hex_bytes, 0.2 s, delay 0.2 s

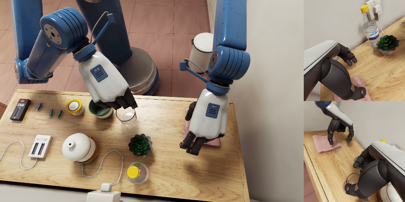R -108 497 265, 17 98 10, 50 0 -87, 38, tips 21 26 176, 22 107 178, 9 62 106, -14 57 94, -30 56 85. L 107 573 152, -17 99 -3, 18 6 98, 88, tips 21 -12 177, 33 -120 178, 8 -121 178, -14 -57 94, -30 -56 85. Camera 671, -4 90 44, 100 4 0

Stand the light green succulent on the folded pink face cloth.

7857A97D78267E578EB8B80080080080080080080080080080080080080080080084D82582C85390D6836248018238018007EB8008007ED8007F4800804800800800
